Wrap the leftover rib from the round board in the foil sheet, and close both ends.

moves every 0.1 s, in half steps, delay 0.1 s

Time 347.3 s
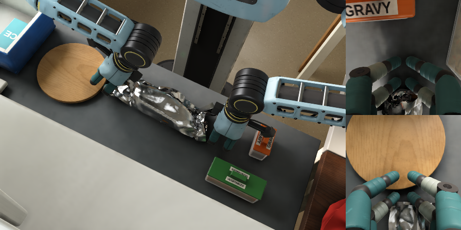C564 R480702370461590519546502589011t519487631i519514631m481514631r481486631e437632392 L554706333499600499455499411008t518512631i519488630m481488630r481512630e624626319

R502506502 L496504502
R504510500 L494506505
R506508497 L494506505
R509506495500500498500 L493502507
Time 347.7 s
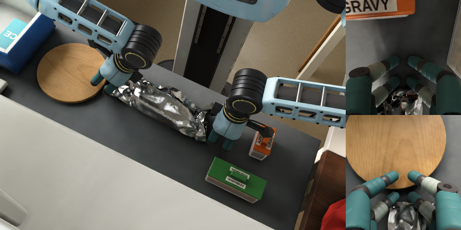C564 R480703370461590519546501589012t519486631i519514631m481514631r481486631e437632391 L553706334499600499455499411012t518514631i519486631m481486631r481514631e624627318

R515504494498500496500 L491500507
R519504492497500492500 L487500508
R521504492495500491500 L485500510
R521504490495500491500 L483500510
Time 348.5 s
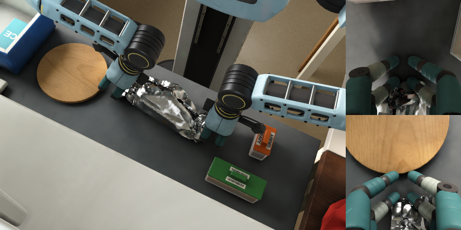C564 R486704367469594514546501589012t519486631i519514631m481513631r481486631e438633391 L549706336500600499455499411012t518514631i519486631m481486631r481514631e618628316

R515506492492502483500 L485500508
R513506494492500483500m500503501 L485500508
R514506496492500485500 L487498508r500501500
R512504497494500487500 L491498505
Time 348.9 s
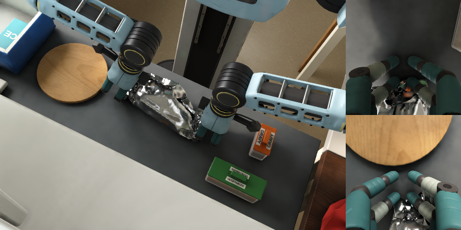C564 R489704366477597511546501589012t519486631i519514631m481513631r481487631e436634393 L546707337500600499455499411012t518514631i519486631m481486631r481514631e616628316

R508504499m500504501
L498500502
hold
Rm500503502r500498501
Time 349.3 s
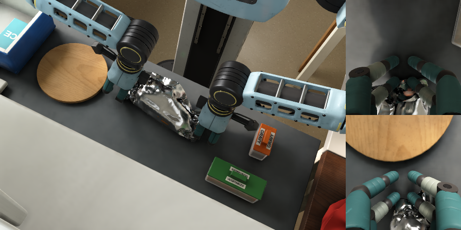C564 R490705365482598509546500589012t519486631i519514631m481514631r481487631e435634394 L545706337499600499455499411012t518514631i519486631m481486631r481514631e614628315

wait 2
R504504500498500496500 L498500502
R506504499495500493500m500504501 L494498505
R508502497493500489500 L493496505
R508498499492500487500 L491494505
R508492499492500485500 L493488505
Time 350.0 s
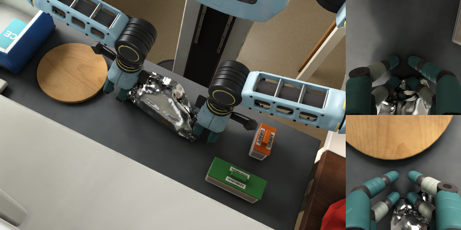C564 R490705365486599507546500589012t519486631i519514631m481514631r481486631e433634397 L544706338499600499455499411012t518514631i519486631m481486631r481514631e613628315

R506484501492500485500 L494482505
R504478502492500485500r500500499 L494478505e494484497
R504476500494500487500r500501499e485486524 L494476503
R504478500495500489500m500498500 L496478502e496486498
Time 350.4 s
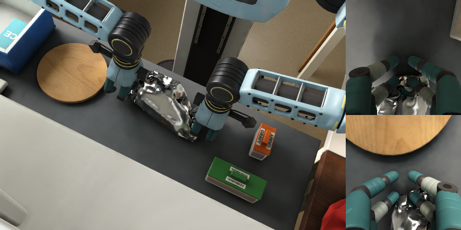C564 R492702364494600503546500589012t519486631i519514631m481517632r481485631e431634401 L543704338499600499455499411012t518514631i519486631m481486631r481514631e612626315

R502478500497500492500m500497499 L496478502
R502482500497500494500 L498482504
R502482500497500494500 L498482504
hold
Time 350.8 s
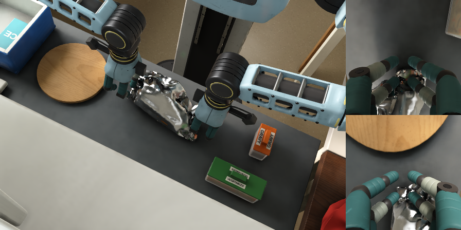C564 R492699364499600501546500589012t519486631i519514631m481515631r481486631e429632403 L543700338499600499455499411012t518514631i519486631m481486631r481514631e612625314

R500494502
L500498502
hold
hold
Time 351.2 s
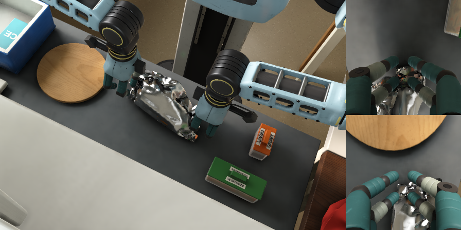C564 R492698364501600500546500589012t519486631i519514631m481514631r481486631e429632404 L542699339499600499455499411012t518514631i519486631m481486631r481514631e612625314

R498482502
R496464502
R494450503
R494450503
R496464504
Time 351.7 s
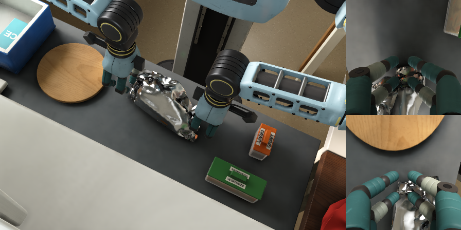C564 R491694364501600500546500589012t519486631i519514631m481514631r481486631e428630405 L542699339499600499455499411012t518514631i519486631m481486631r481514631e612625314

hold
R500492502
hold
hold
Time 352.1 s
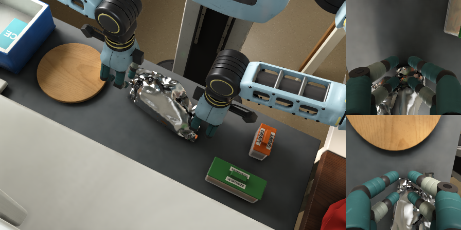C564 R491689364501600500546500589012t519486631i519514631m481514631r481486631e428628406 L542699339499600499455499411012t518514631i519486631m481486631r481514631e612625314

hold
R508482499t500488500i500512500m500512500r500488500
R518466496t500476500i500524500m500524500r500476500
R529456489t500467500i500534500m500534500r500466500e514474466
R538458484t500469500i500532500m500532500r500468500
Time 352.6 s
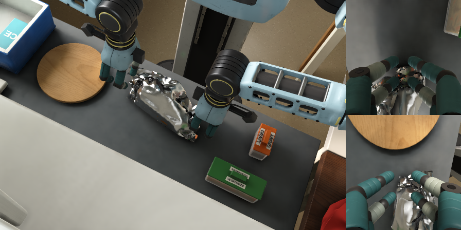C564 R492686364501600500546500589043t519469632i519529632m481529632r481471631e429626403 L542699339499600499455499411012t518514631i519486631m481486631r481514631e612625314

R546466479i500522499m500522499
R552474476t500491499
R554482476
R554488478
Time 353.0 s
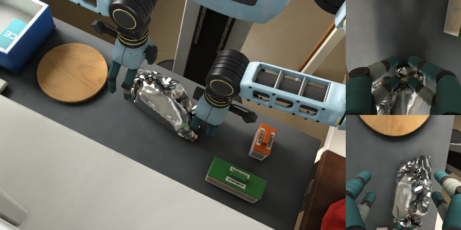C564 R498681361500600500546500589094t519444631i519554631m481554631r481446631e432624397 L542699339499600499455499411012t518514631i519486631m481486631r481514631e612625314

R541494485
hold
hold
hold
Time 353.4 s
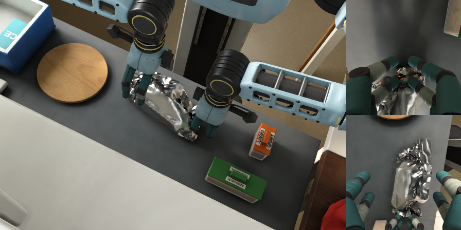C564 R505680358500600500546499589096t519444631i519556631m481556631r481445631e437623390 L543699338499600499455499411012t518514631i519486631m481486631r481514631e612625314

hold
R506500495500502500500
R513500488
R518502482500504500500
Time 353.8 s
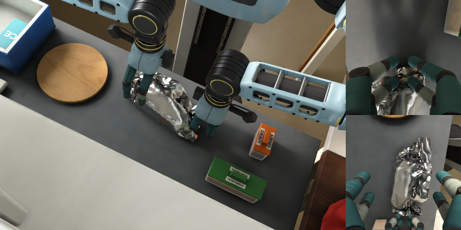C564 R506680357501600500547499588096t519444631i519556631m481556631r481444631e438623389 L542699339499600499455499411012t518514631i519486631m481486631r481514631e612625314

R522504481500504500500
R522506479498506500500
R522510479498506500500
R520514480498506500500
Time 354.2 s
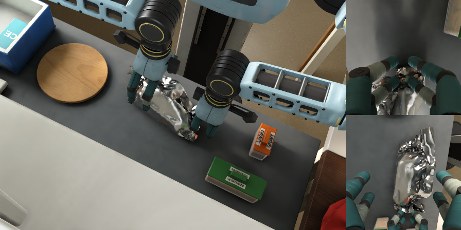C564 R509681354500600500549499587096t519444631i519556631m481556631r481444631e441624385 L542699338499600499455499411012t518514631i519486631m481486631r481514631e612625314

R520518482500506500500
R520522482500508500500
R519526486500508500500
R515530492
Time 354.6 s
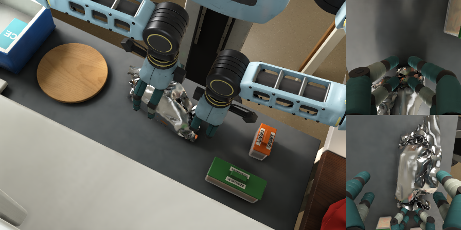C564 R512683351500600501552499586096t519444631i519556631m481556631r481444631e444625383 L542699338499600499455499411012t518514631i519486631m481486631r481514631e612625314

R510534501
R507536507
R505536511
R505536511
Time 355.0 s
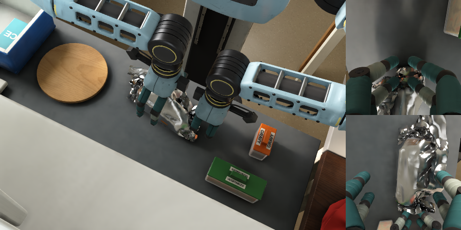C564 R514690350500600501554499584096t519444631i519556631m481556631r481444631e446629381 L542699338499600499455499411012t518514631i519486631m481486631r481514631e612625314

R505536511
R503536510
R501536506
R498534502
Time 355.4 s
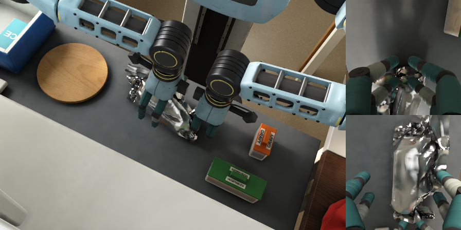C564 R515695351500600500554499584096t519444631i519556631m481556631r481444631e446631381 L543699338499600499455499411012t518514631i519486631m481486631r481514631e612625314

R496534500
R496532496
R493530495
R493526493
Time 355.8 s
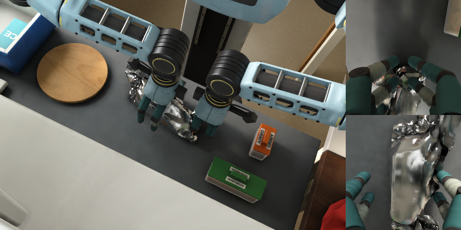C564 R514701351500600501554499584096t519444631i519556631m481556631r481444631e446634381 L542699338499600499455499411012t518514631i519486631m481486631r481514631e612625314

R493522491
R495514493
hold
hold
